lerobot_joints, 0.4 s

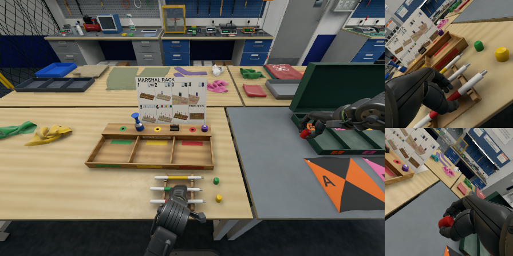R joints 116 90 -110 117 -104 62 -152, 467 -399 276, 0 0 -100, 100 4 0, 18, tips 13 23 104, 20 53 105, 5 54 105, -9 36 47, -19 35 43. L joints -21 -2 -36 130 -31 -79 26, 325 34 42, 0 -1 -100, -100 -1 0, 26, tips 13 -20 104, 17 -58 106, 4 -58 105, -10 -59 102, -23 -61 92. Torso joints 766. Base. Head 0 45. Camera 133 -2 639, 71 0 -71, 0 -100 0
{"right_j1.pos": 115.8, "right_j2.pos": 90.2, "right_j3.pos": -110.3, "right_j4.pos": 116.8, "right_j5.pos": -104.1, "right_j6.pos": 61.8, "right_j7.pos": -152.0, "right_grip.pos": 22, "right_thumb_x.pos": 12.8, "right_thumb_y.pos": 23.3, "right_thumb_z.pos": 104.3, "right_index_x.pos": 20.0, "right_index_y.pos": 53.3, "right_index_z.pos": 104.7, "right_middle_x.pos": 4.9, "right_middle_y.pos": 54.0, "right_middle_z.pos": 104.7, "right_ring_x.pos": -8.8, "right_ring_y.pos": 36.4, "right_ring_z.pos": 46.6, "right_little_x.pos": -18.7, "right_little_y.pos": 35.3, "right_little_z.pos": 42.7, "left_j1.pos": -21.1, "left_j2.pos": -1.5, "left_j3.pos": -35.6, "left_j4.pos": 130.1, "left_j5.pos": -30.8, "left_j6.pos": -79.2, "left_j7.pos": 26.5, "left_grip.pos": 32, "left_thumb_x.pos": 12.7, "left_thumb_y.pos": -20.0, "left_thumb_z.pos": 104.3, "left_index_x.pos": 17.5, "left_index_y.pos": -58.5, "left_index_z.pos": 105.5, "left_middle_x.pos": 3.5, "left_middle_y.pos": -58.4, "left_middle_z.pos": 105.4, "left_ring_x.pos": -10.4, "left_ring_y.pos": -59.3, "left_ring_z.pos": 102.0, "left_little_x.pos": -23.5, "left_little_y.pos": -61.3, "left_little_z.pos": 91.7, "t1.pos": 765.8, "forward.pos": 0.0, "left.pos": 0.0, "turn_left.pos": 0.0, "pan.pos": 0.0, "tilt.pos": 45.0}

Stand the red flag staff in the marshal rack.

{"right_j1.pos": 115.9, "right_j2.pos": 90.2, "right_j3.pos": -110.3, "right_j4.pos": 116.7, "right_j5.pos": -104.1, "right_j6.pos": 61.8, "right_j7.pos": -152.0, "right_grip.pos": 3, "right_thumb_x.pos": 14.0, "right_thumb_y.pos": 39.1, "right_thumb_z.pos": 99.2, "right_index_x.pos": 19.2, "right_index_y.pos": 48.5, "right_index_z.pos": 103.6, "right_middle_x.pos": 4.7, "right_middle_y.pos": 45.3, "right_middle_z.pos": 101.2, "right_ring_x.pos": -8.9, "right_ring_y.pos": 36.6, "right_ring_z.pos": 46.3, "right_little_x.pos": -18.3, "right_little_y.pos": 35.3, "right_little_z.pos": 42.8, "left_j1.pos": -21.1, "left_j2.pos": -1.0, "left_j3.pos": -35.5, "left_j4.pos": 128.9, "left_j5.pos": -30.7, "left_j6.pos": -78.0, "left_j7.pos": 26.7, "left_grip.pos": 32, "left_thumb_x.pos": 12.7, "left_thumb_y.pos": -19.7, "left_thumb_z.pos": 105.0, "left_index_x.pos": 17.5, "left_index_y.pos": -59.0, "left_index_z.pos": 105.6, "left_middle_x.pos": 3.5, "left_middle_y.pos": -58.2, "left_middle_z.pos": 105.4, "left_ring_x.pos": -10.4, "left_ring_y.pos": -59.4, "left_ring_z.pos": 102.0, "left_little_x.pos": -23.3, "left_little_y.pos": -61.7, "left_little_z.pos": 91.7, "t1.pos": 765.7, "forward.pos": 0.0, "left.pos": 0.0, "turn_left.pos": 0.0, "pan.pos": 0.0, "tilt.pos": 45.0}
